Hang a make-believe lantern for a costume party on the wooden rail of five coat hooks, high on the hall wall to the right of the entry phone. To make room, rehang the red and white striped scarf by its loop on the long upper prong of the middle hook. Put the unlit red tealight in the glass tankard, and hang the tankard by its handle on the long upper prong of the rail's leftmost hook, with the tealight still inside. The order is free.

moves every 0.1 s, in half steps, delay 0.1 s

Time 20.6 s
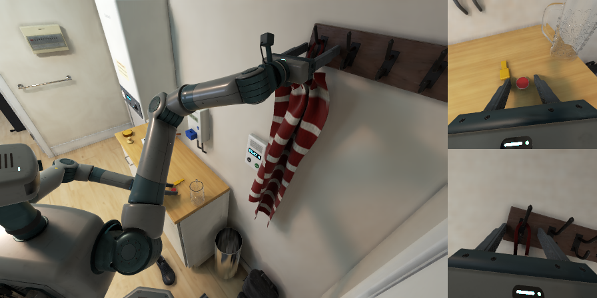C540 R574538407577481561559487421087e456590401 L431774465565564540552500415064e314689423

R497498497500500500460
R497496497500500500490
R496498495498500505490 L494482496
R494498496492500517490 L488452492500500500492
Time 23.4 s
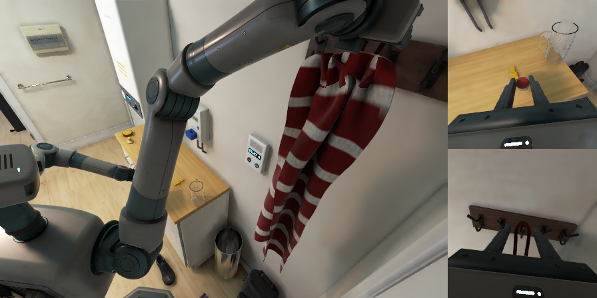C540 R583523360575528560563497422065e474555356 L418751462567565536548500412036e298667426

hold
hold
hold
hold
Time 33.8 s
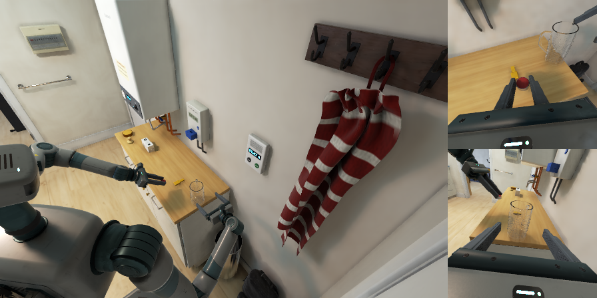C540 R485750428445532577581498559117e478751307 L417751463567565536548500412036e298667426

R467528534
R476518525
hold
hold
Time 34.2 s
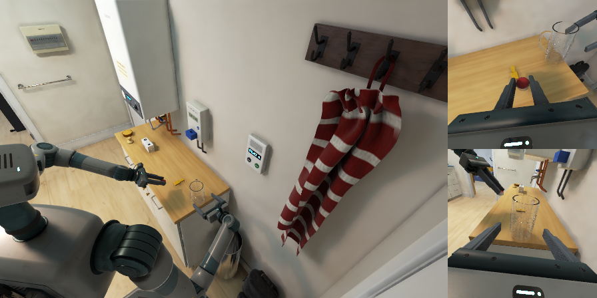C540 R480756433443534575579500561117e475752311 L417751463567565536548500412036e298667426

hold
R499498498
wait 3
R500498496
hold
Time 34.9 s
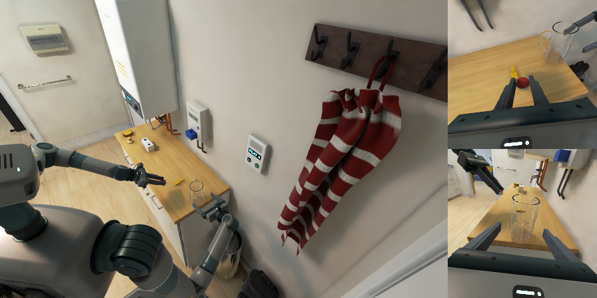C540 R479756434443534575580500560117e475752311 L417751463567565536548500412036e298667426

hold
hold
hold
R486506519500498500500
R473514538500496500500
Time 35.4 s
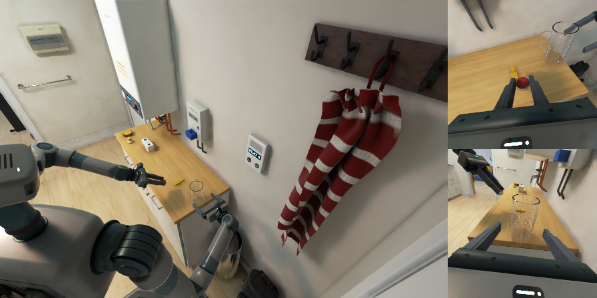C540 R479756433443534575580500561117e475752311 L417751463567565536548500412036e298667426

R461520551500494500500
R458522555
R458520550500496500500
R461518547
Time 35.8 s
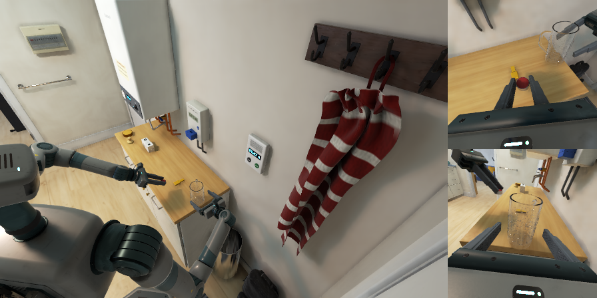C540 R474760442441534573578500563117e474752317 L417751463567565536548500412036e298667426

R464518543
R469516539
R477510527
R487506514
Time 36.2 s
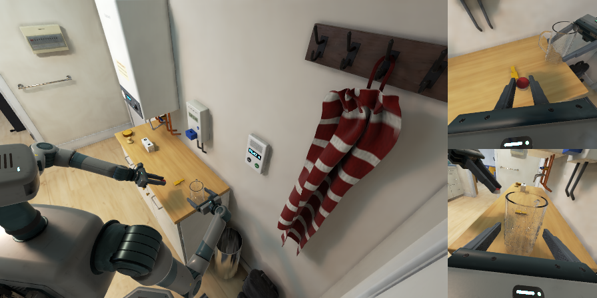C540 R468763449440534573577500564117e471752324 L417751463567565536548500412036e298667426

hold
hold
hold
R499496498500500500460
R499498498500500500460
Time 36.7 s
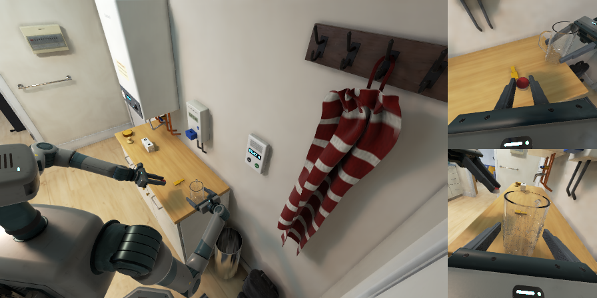C540 R467763450440534573577500563117e470752325 L417751463567565536548500412036e298667426

R499498498500500500460
R502498499500500500460
R501492497500500500490
R502468499500500500490
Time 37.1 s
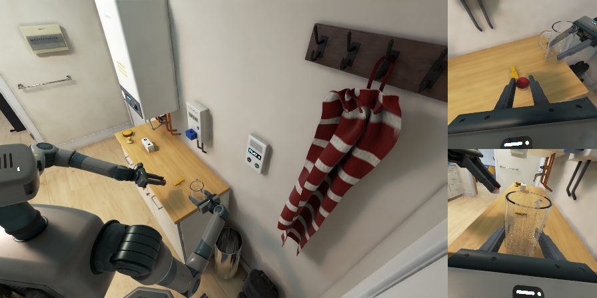C540 R467763450440534573577500563079e470752325 L417751463567565536548500412036e298667426

R501442502501500497490
R491432510509504485500
R484440518519506472500
R474452522525508466500
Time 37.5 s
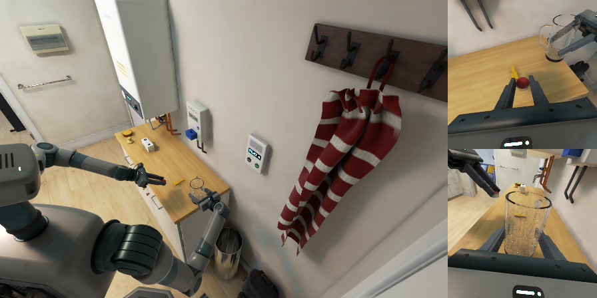C540 R467757451442535573578498563079e471752326 L417751463567565536548500412036e298667426

R473456524527510462500 L495492493
R475456524529510460500e454510500 L490460481502502499500
R474454522528510458500 L483422464502504499500
R476454519528510458500 L475392452500506500500
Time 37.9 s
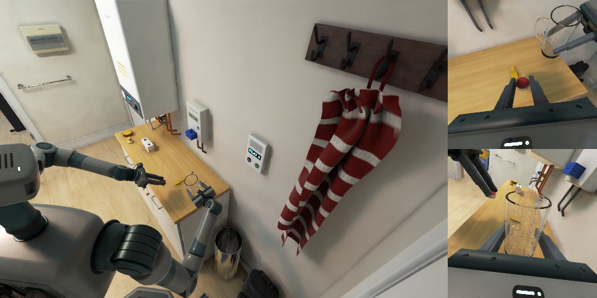C540 R464751455453536581578473557079e466753325 L417749462567565536548500412036e297666426

R473452518528510458500 L471380447500506500500
R474452515528510458500 L469376448500506500500
R472452516528510458500 L470374445500508500500
R473452518528512458500 L476374443498508501500e466388482
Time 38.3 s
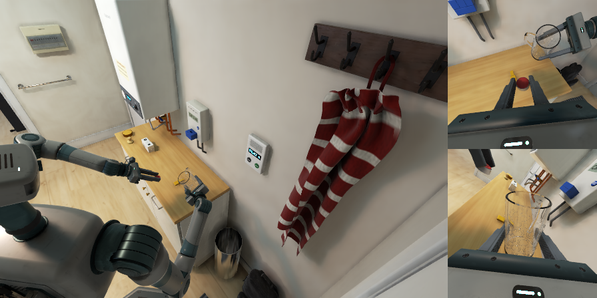C540 R459744459466532588571447546079e458754324 L413731455568564535545500411036e290651425

R470450517528512458500 L479378441498508501500e474390479
R472446516526512459500 L493394449
R473442514526510459500 L507418460500506500500
R475446513523510462500 L530452483
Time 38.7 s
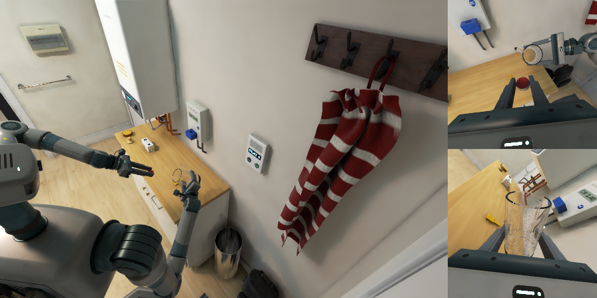C540 R456738462478526594560427534079e449755323 L409714447570564532542500409036e285634422

R479452511521510467500 L551484502
R482464510517508473500 L565508516
R489472505512504482500 L570520520
R494482501507502491500 L559520516
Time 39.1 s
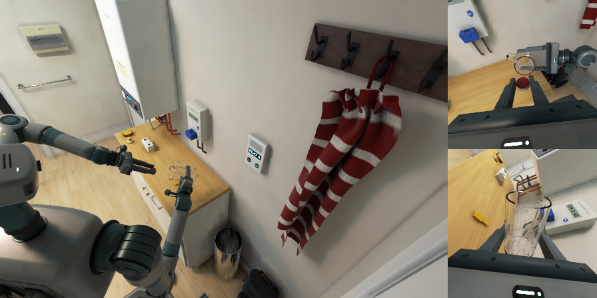C540 R451729464490517598543412520079e441755323 L416707445570564530540500408036e291629424

L544516512
R498492496 L524510505
R498494496502500499500
hold
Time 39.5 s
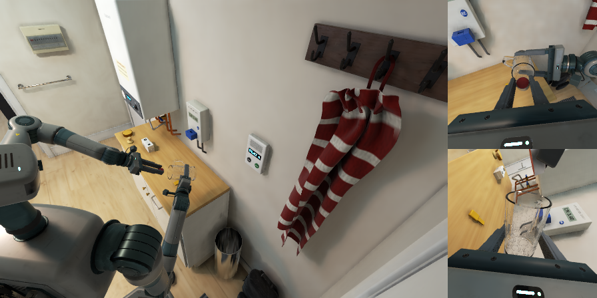C540 R451728465491515598539410517079e440755323 L424710448570564530540500408036e299632427

hold
hold
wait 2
L503498497
hold
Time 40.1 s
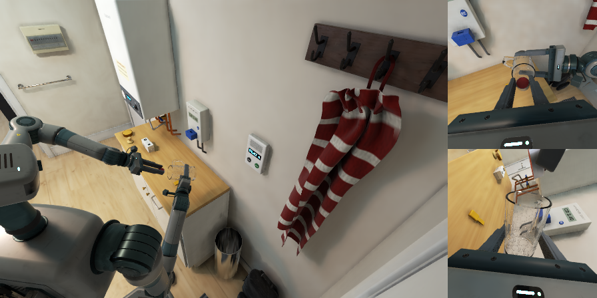C540 R450727465491515599539410517079e440755323 L424710448570564531540500408036e299632427

hold
hold
hold
L519508503
L536520509
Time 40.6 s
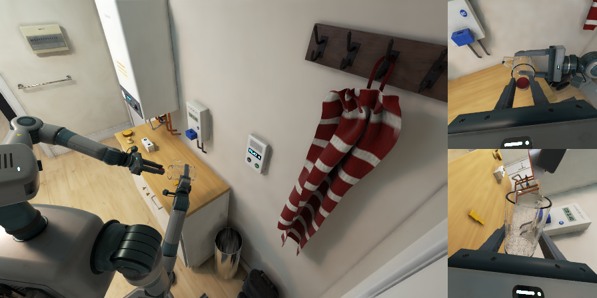C540 R450727465491515599539410517079e440755323 L425711448570564531540500408036e300632427

L555530516
R501496497502500499500 L559532521
L555530518
L547526513
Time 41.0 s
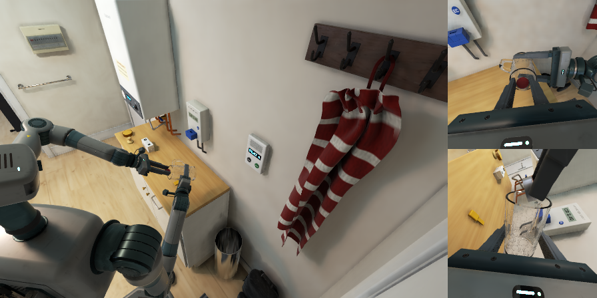C540 R451727465491514599539409517079e440755323 L433715451570565530540500408036e307635429

L540524511
L533522510
L523518508
L510508504500500500515
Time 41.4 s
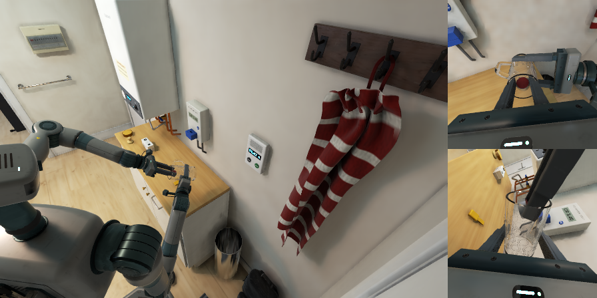C540 R451727465491514599539409517079e440755323 L439720454570564530540500408036e315639431

L504502500500500500507
hold
hold
hold
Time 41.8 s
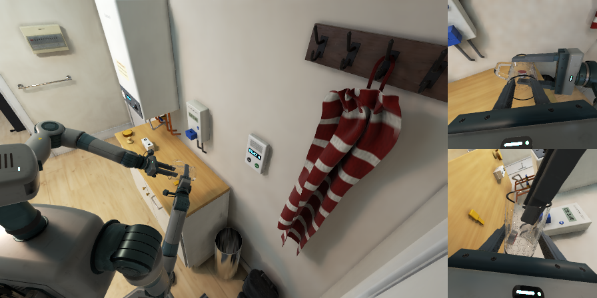C540 R451728465491515599539409517079e441755323 L440721454570564530540499408040e316640431

hold
L483486492
L465472484
L441454473
L422442464
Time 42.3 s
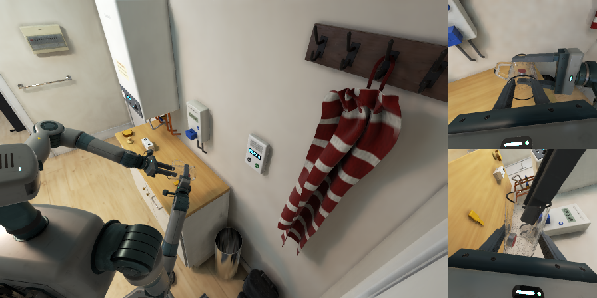C540 R450727465490514599539409517079e440755323 L439720454570564531540500408040e315639431

L401432457e393452474
R510502502 L392430455501500497540
R518456512499502503500 L387452459500500500540
R534414525495504509500 L385472464500500500540
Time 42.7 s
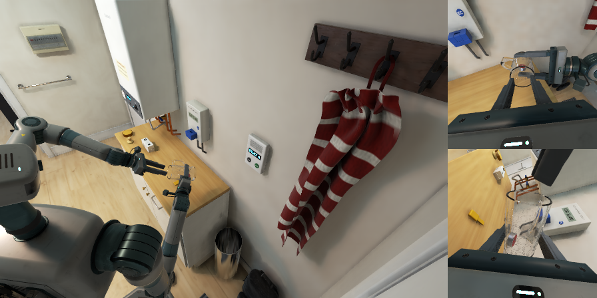C540 R451727465491514599539409517078e441755323 L425711448570564531540500408055e300633427

R547382534494506511500 L379488471500500500517
R552368536493506509500 L377498476
R551362533495508509500e521460637 L385498479
R549358529496510506500e522450638 L400498479
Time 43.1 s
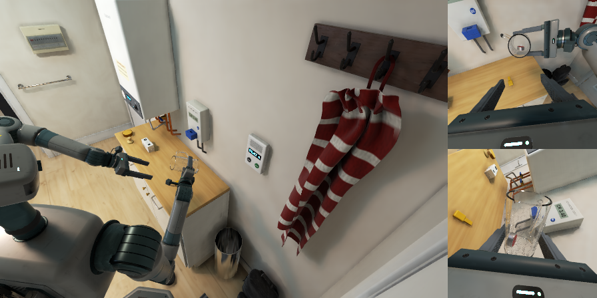C540 R456715469492517598543412519078e441752339 L409708444570564531540500409100e281630420

R547354524498514505500e517442638 L424498484
R544350522499516503500 L447498488
R543350519501518502500 L469500494
R541352515500520500500
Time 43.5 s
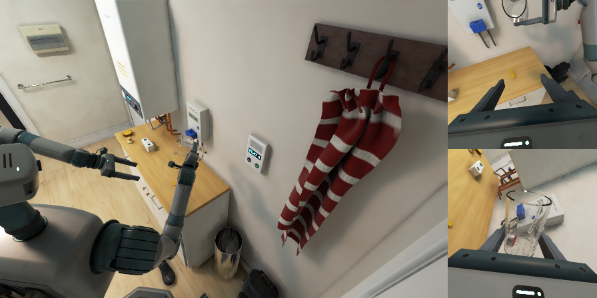C540 R464690475498520598548414518078e444743361 L392708442570564531540500409100e268628412

R537354506502524499500e502414617
R533352497504526498500e498412607
R534350488507530497500e494410598
R535346481510532498500e493406592
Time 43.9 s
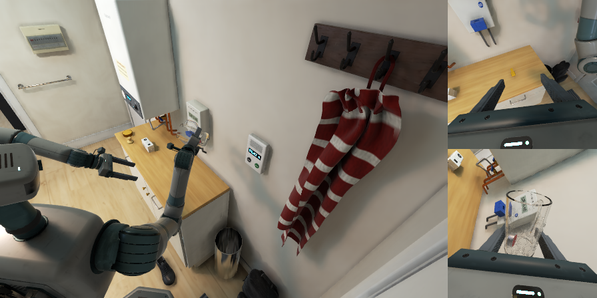C540 R471666477511520597550414512078e445730381 L390708442570564531540500408100e267627411

R538344473512536497500e492406584
R542344465516538497500e493408575
R547350456520542496500e493418561
R552358450523542497500e496428552
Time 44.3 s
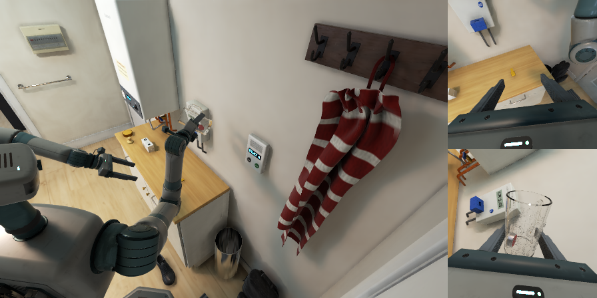C540 R477642474530515594549413498078e443714396 L390708441570564531540500408100e267627411

R561368444524544496500e500438541
R566378440526544495500e506444534
R567386437527544497500e510450528
R568392434527544497500e511454526
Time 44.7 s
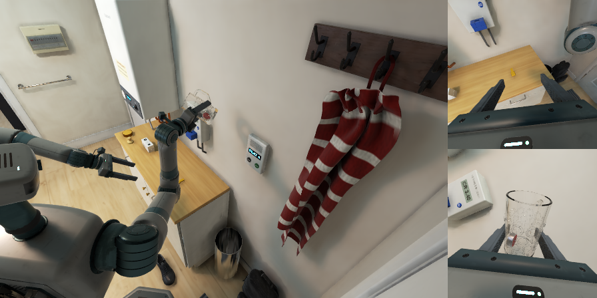C540 R486620466552503585545414475078e443702404 L390708441570564531540500408100e267627411

R564398431528544499500e510452524
R559402429527544502500e510450524
R555404425528544504500e508444525
R553404421526544504500e509438527
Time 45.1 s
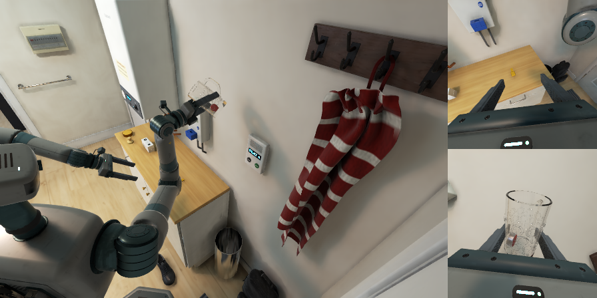C540 R496604456572491569535419453078e444694408 L390708441570564531540500408100e267627411

R552404417524544505500e514432527
R550404414523544508500e512422528
R549406410524544510500e515416526
R548410408522546510500e521414524
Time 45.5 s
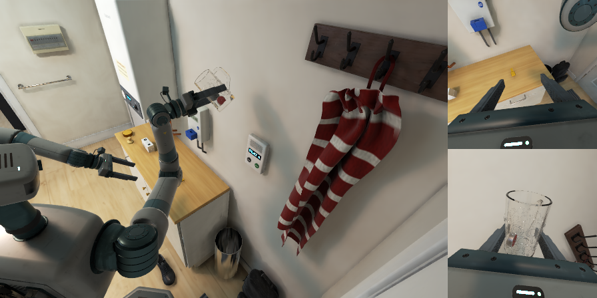C540 R505589443587486547524428435078e446682413 L390708441570564531540500408100e267627411

R549410410521546513500e525404522
R547408411521544513500e528398519
R549404410519544514500e530386515
R548402408517544515500e539378510
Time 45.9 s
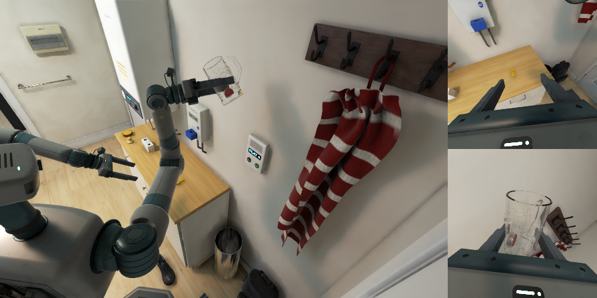C540 R513575429597489521510438422078e449666417 L390708441570564531540500408100e267627411

R553400406516544517500
R560400407517544519500
R572402409515542520500
R583404413512540519500
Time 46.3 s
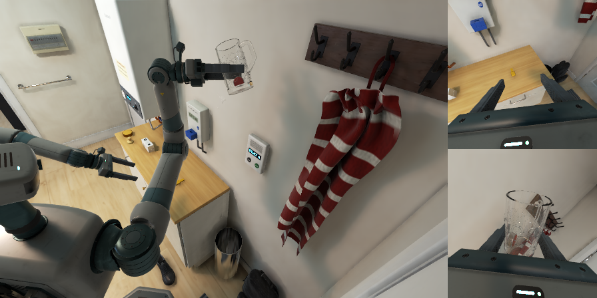C540 R521559415600498495495446416078e455644418 L390708441570564531540500408100e267627411

R596410418510538519500
R602420424508534518500
R603434437505528517500
R596446449504520514500
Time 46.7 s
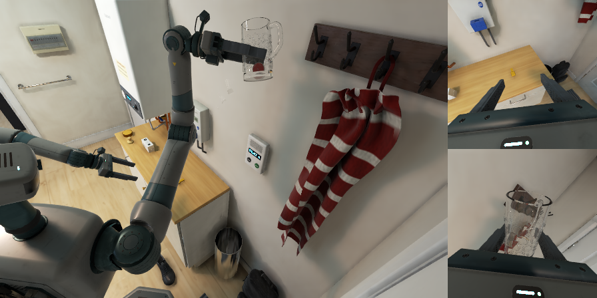C540 R536545402595511472481451415078e466621413 L390708441570564531540500408100e267627411

R574460464502514510500
R552470478501508508500
R528480488
hold
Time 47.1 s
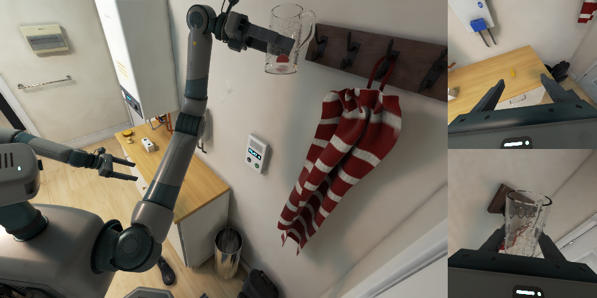C540 R550538395591519463476450416078e475607406 L390708441570564531540500408100e267627411

hold
hold
hold
hold
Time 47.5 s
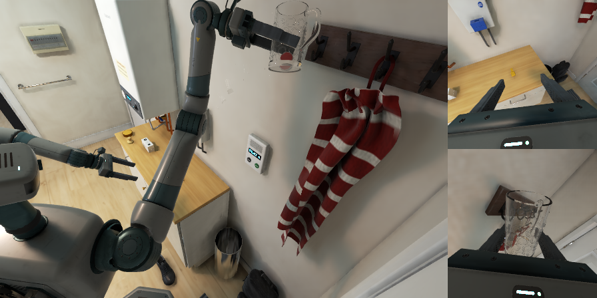C540 R551537395591520463477450416078e476605405 L390708441570564531540500408100e267627411

hold
hold
R497496493499500498500 L498498496
hold
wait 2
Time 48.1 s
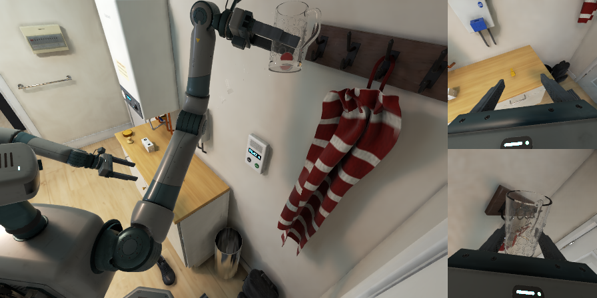C540 R551537395591519463476450417078e476605405 L390708441570564531540500408100e267627411

hold
R515508509497500499500
R529518522494498501500
R539532531492498501500
R540542529491498504500
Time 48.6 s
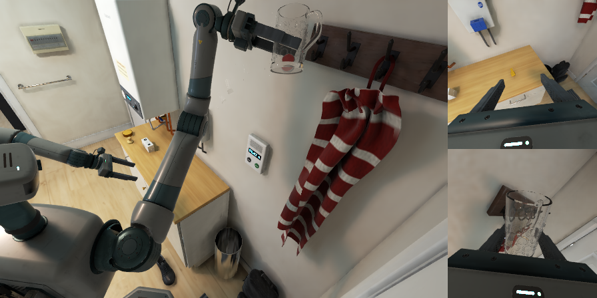C540 R554539397591519463477449417078e477607405 L390708441570564531540500408100e267627411

R535548522492498506500
R528546514491498504500
R522540510494498501500
R518534506496498495500
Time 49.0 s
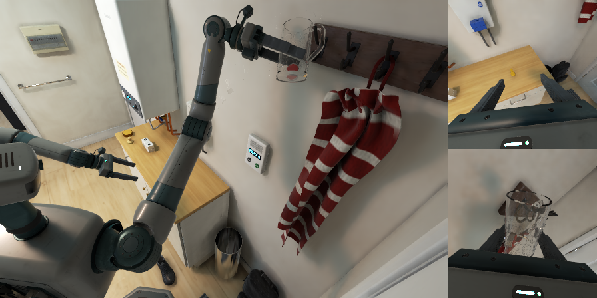C540 R560547401591519463479444420078e480613407 L390708441570564531540500408100e267627411

R516528506499498492500
R513520505500496489500
R508512503
hold
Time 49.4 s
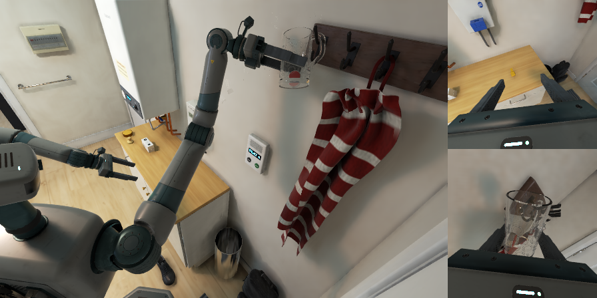C540 R563552403592515464478444420078e482621409 L390708441570564531540500408100e267627411

hold
hold
hold
R500498496500502500534
hold
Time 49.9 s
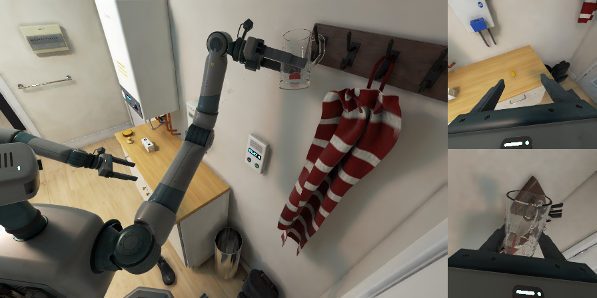C540 R563552403593514465478444420078e482623409 L390708441570564531540500408100e267627411

hold
R500500496500500500500
R485498500
R457496507
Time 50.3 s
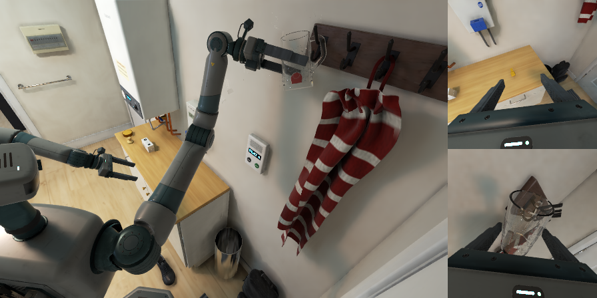C540 R563552403592514464477444420112e483623409 L390708441570564531540500408100e267627411

R429492513
R409492515
R394496506
R382504489
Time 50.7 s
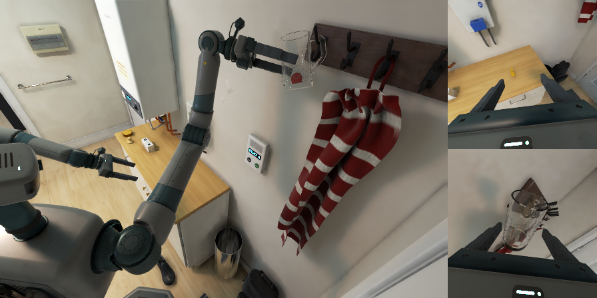C540 R556552405593514465478444420112e478623411 L390708441570564531540500408100e267627411

R379510475
R383512469
R401510470
R425506477
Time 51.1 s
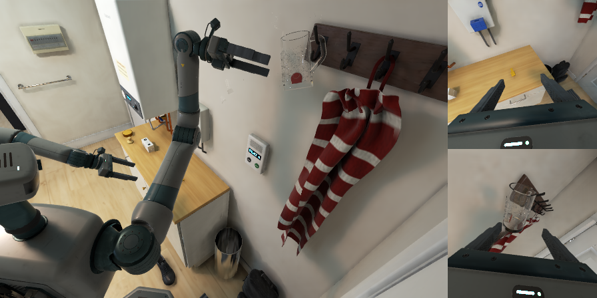C540 R535553403593513465478444420112e468627414 L390708441570564531540500408100e267627411

R455504480
R477500488
hold
hold
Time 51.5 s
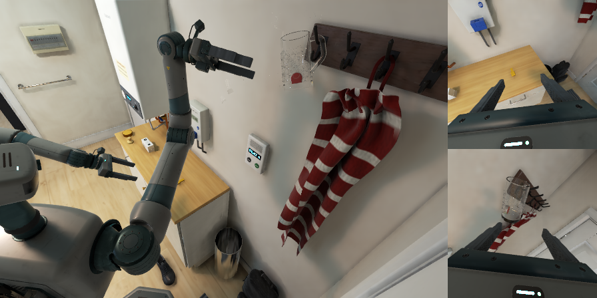C540 R525553401593513465478444420112e462628415 L390708441570564531540500408100e267627411

hold
hold
hold
R503500497
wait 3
